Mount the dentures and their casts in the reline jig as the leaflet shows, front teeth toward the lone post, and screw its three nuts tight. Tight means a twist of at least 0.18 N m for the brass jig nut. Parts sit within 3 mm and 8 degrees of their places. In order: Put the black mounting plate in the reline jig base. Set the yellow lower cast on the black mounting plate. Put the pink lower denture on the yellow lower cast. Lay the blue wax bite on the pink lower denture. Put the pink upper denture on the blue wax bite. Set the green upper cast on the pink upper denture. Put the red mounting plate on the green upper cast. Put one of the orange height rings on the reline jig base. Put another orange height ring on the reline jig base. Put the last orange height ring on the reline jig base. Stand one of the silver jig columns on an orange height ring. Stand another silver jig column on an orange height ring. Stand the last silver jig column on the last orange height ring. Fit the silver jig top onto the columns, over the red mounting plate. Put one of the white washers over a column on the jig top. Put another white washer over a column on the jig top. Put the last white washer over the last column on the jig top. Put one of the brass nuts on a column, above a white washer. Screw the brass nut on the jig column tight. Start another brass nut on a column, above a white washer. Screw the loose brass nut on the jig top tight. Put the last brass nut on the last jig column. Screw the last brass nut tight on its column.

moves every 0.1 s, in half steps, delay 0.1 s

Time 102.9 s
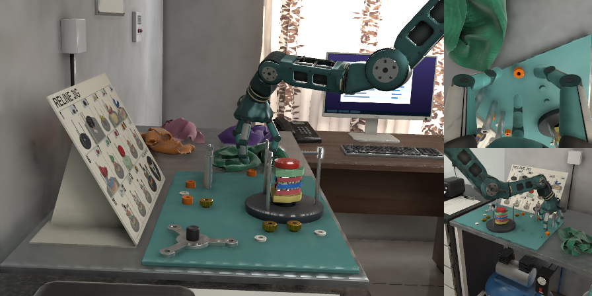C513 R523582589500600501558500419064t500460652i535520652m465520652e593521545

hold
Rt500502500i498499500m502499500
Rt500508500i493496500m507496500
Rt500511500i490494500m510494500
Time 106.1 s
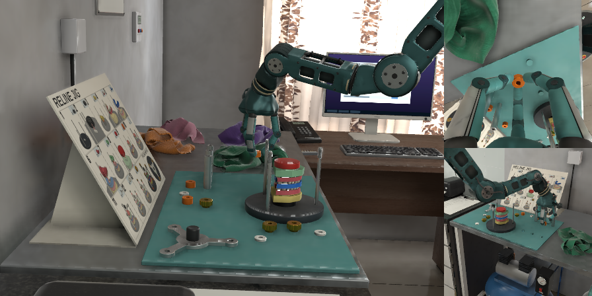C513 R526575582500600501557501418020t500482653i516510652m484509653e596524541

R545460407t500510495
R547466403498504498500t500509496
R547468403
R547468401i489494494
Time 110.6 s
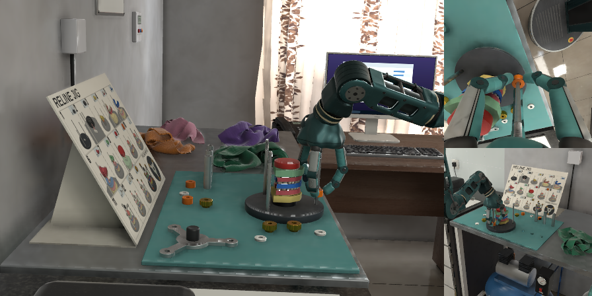C513 R554583523500600500558500418022t500481652i517510652m483510652e628536521

R500476500500494500500i504502500m496502500
R500452500500490500500i503502501
R502440500t500498500i502501501m498501500
R502440500500496500500
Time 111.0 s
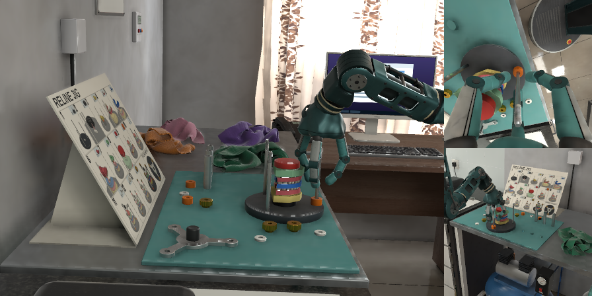C513 R554576523500600500561500421031t500476652i521512652m479512652e627536521

R500438500500492500500
R498432500500490498500
R496418500500494498500
R492408504500496500500
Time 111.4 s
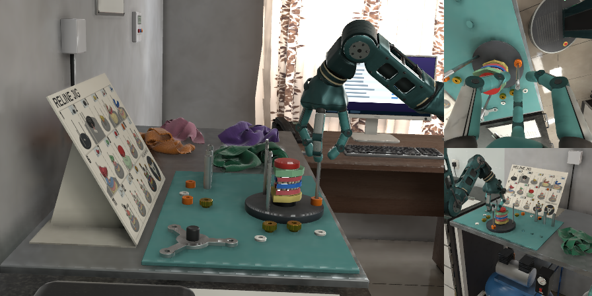C513 R554561523500600500565500424033t500475652i521512652m478513652e623536520

R468428522500492500500
R443460541500488498500
R423494553500488498500
R415518557502488500500
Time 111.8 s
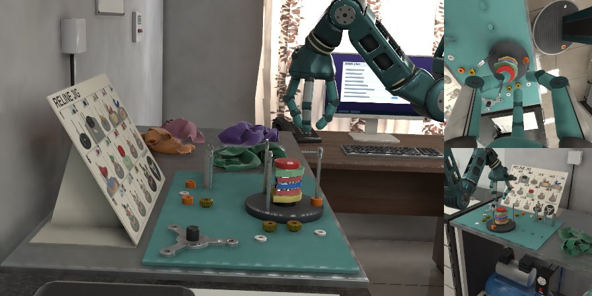C513 R545548529500600500570500429033t500475652i521512652m478513652e610532520

R413528561502488500500
R413528561500486502500
R413528561500486502500
R413528559500484502500
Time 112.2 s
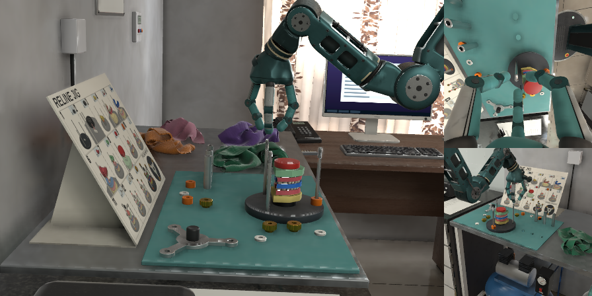C513 R526554542501600500577499436033t500475652i521512652m478513652e599527525

R411528559500482504500
R413530557500482504500
R425526551500486502500
R441520541500488502500
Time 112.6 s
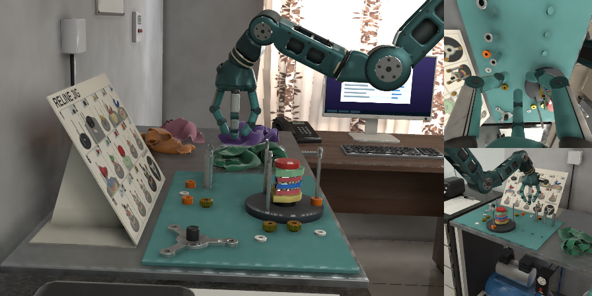C513 R508560554501600500584499446033t500475652i521512652m478513652e586519532

R466510521502492504500
R488504504
hold
hold
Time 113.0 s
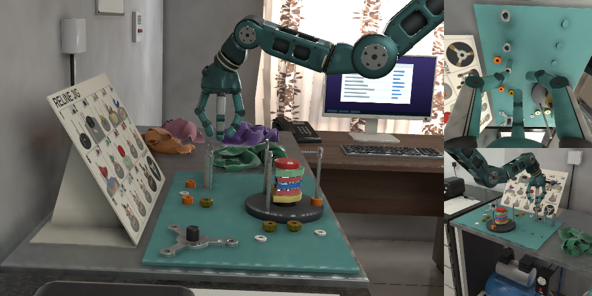C513 R501561559500600500587500450033t500475652i521512652m478513652e580514535

hold
hold
hold
R500502500
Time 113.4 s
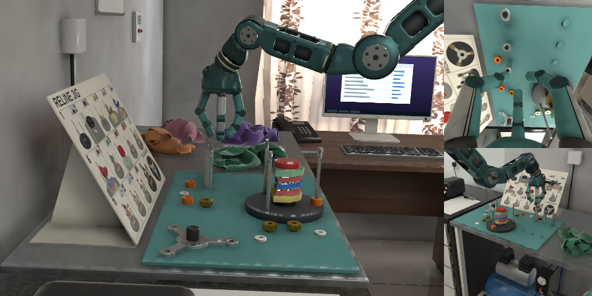C513 R501562558500600501587500450033t500475652i521512652m478513652e581514535

hold
R500500500
hold
hold
B505500500
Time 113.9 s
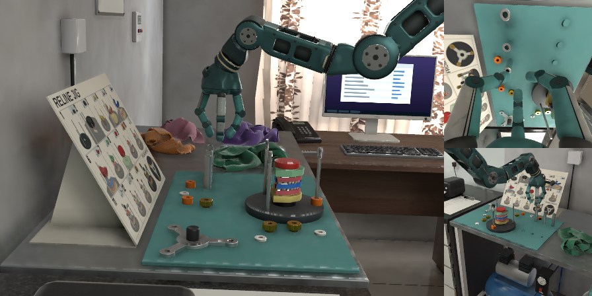C513 R501562558500600501587500450033t500475652i521512652m478513652e580514535

B517500500
B531500500
B538500500
B534500500
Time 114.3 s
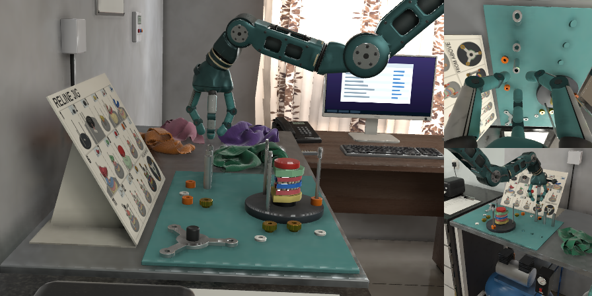C513 R494561559499600501587501450033t500475652i521512652m478513652e574514535

B520500500
hold
hold
hold
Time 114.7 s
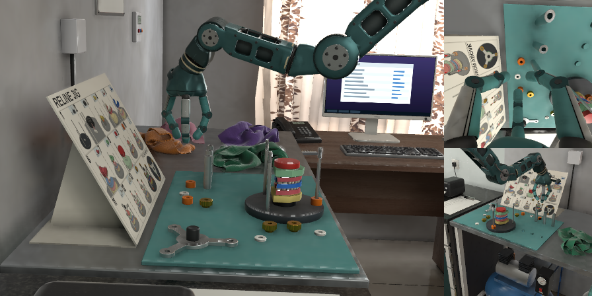C513 R483563559501600501587499450033t500475652i521512652m478513652e564514536

hold
hold
hold
hold
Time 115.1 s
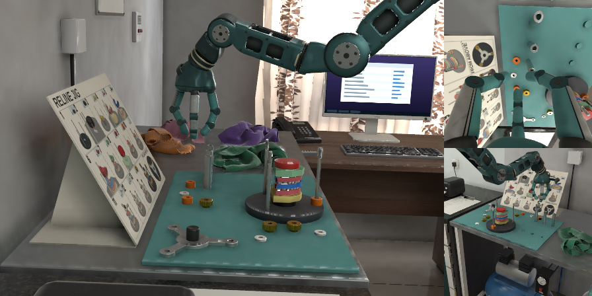C513 R486562559500600501587501450033t500475652i521512652m478513652e565514536

hold
hold
R506500500t500499500i501501500m499500500
R498524500
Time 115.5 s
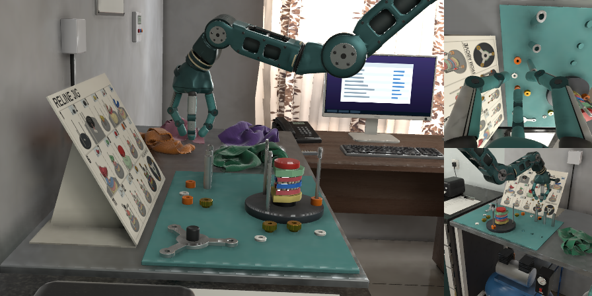C513 R486562559500600501587501450033t500475652i521512652m478513652e564514536

R492550500
R494572502
R498576502
R504564500
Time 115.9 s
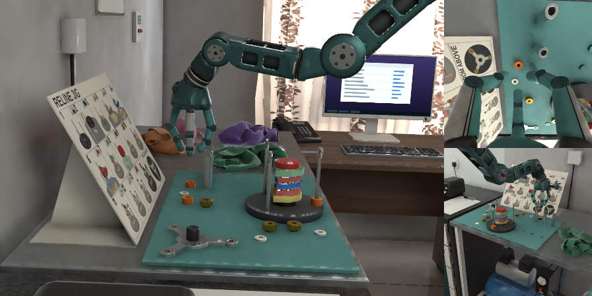C513 R484574559501600500587500450035t500474652i522513653m478513652e564514536

R504548498
R502528498
hold
hold
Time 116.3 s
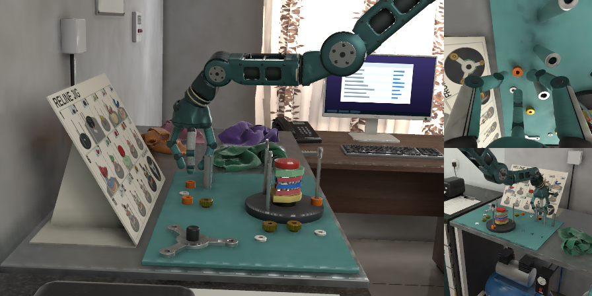C513 R485582559500600501587500450035t500474652i522513653m478513652e564513536

hold
hold
hold
hold
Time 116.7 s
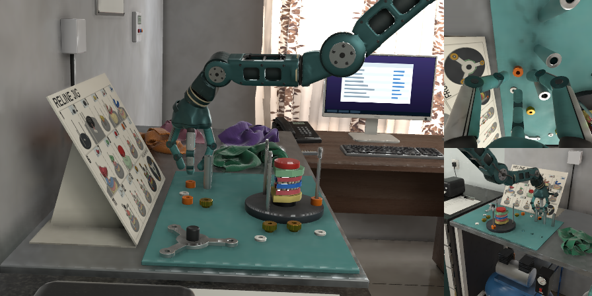C513 R485582559500600501587500450035t500474652i522513653m478513652e564513536

R500498502
hold
hold
hold
R500520500
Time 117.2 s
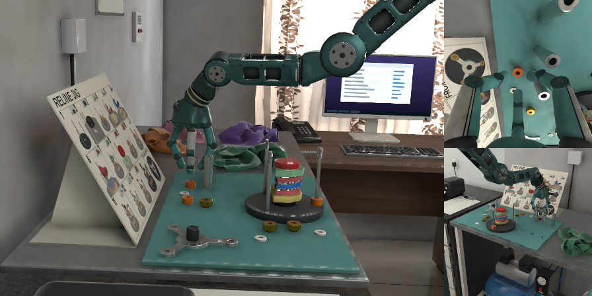C513 R485582559500600501587500450035t500474652i522513653m478513652e564513536

R498540502
R498546502
R498540500
R500526500
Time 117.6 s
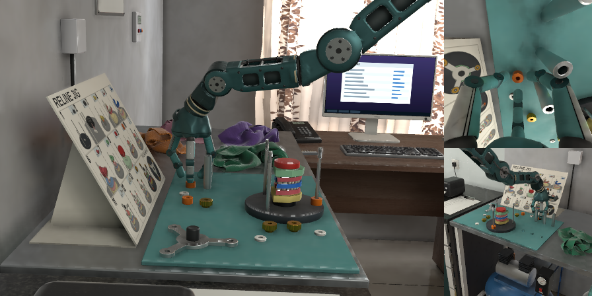C513 R485589560500600501587500450035t500474652i522513653m478513652e561511537

hold
hold
hold
R502500500500502500500t500502500i497499500m502499500
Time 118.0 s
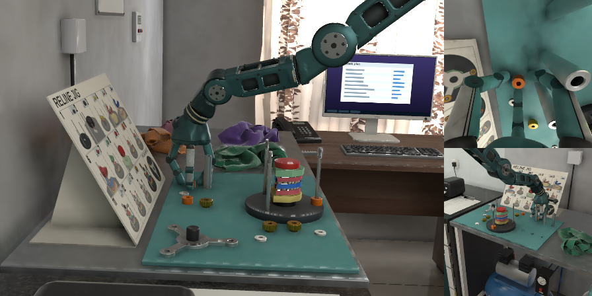C513 R485592560500600501587500450035t500474652i522513653m478513652e560509537

R500500500t500508500i493496500m507496500
Rt500502500i498499499m502499499
Rt500504498i494496497m507496497
Rt500503500i497498500m503498500
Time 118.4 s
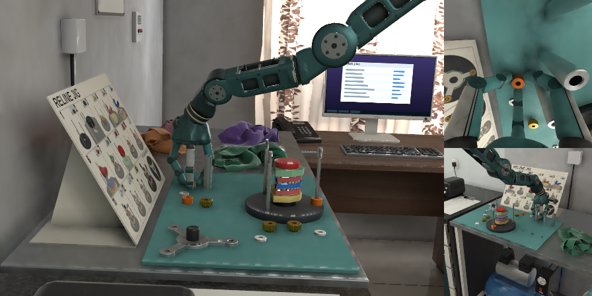C513 R485592560500600501586500449025t500479652i518511653m482511652e560509537

R500494500m502499501
R500466500i501501501m497502501
R500434500t500500499i498499498m503499498
R504408498t500503498i493496496m508495496
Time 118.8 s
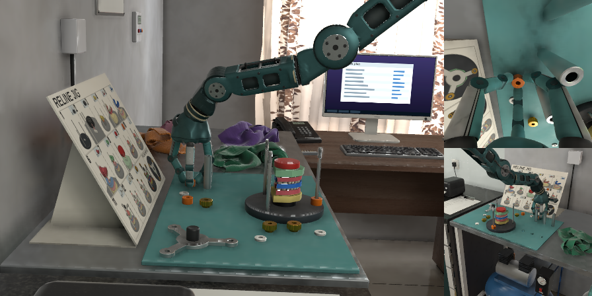C513 R485589560500600501586500449022t500481652i516509653m483510652e561511537

R510396496500502500500t500510496i487492494m514492494
R524400488500504498500t500510496i487492494m513492494
R540408477498506498500
R561430465498510498500m513492493
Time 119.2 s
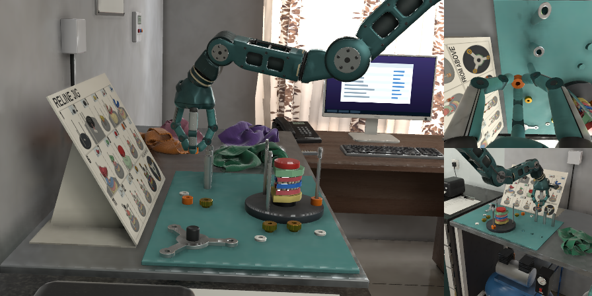C513 R487568558499600501585501448018t500483651i514508651m485509652e567516535

R579452457500512498500
R589468453500514498500
R593476453500514498500
R593478451500512496500
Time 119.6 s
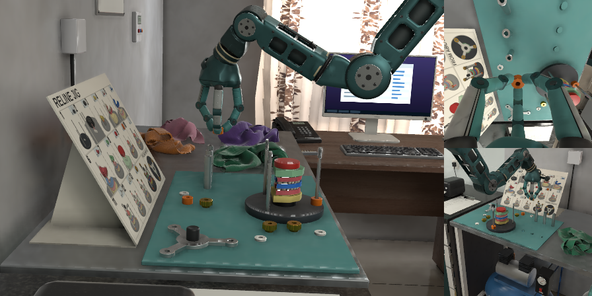C513 R503556550499600501581501441017t500483651i514508651m485509651e578525530

R591480453498512496500
R579482459498510498500
R566486467500508498500
R538494481
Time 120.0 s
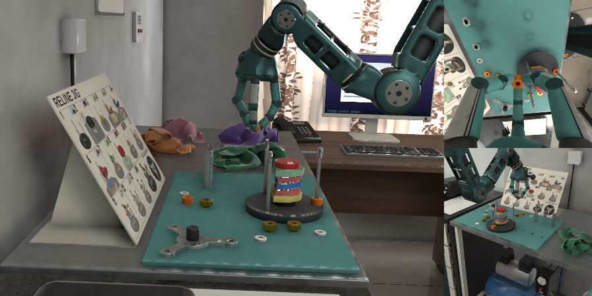C513 R522551540499600500576501435017t500483651i514508651m485509651e591531525

R512500494
hold
hold
hold
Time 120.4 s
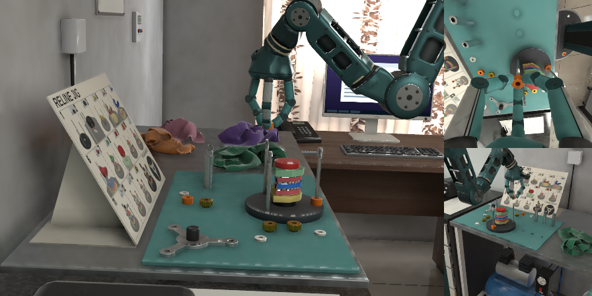C513 R527550538500600501574501433017t500483651i514508651m485509651e593532524

hold
R500500500
hold
hold
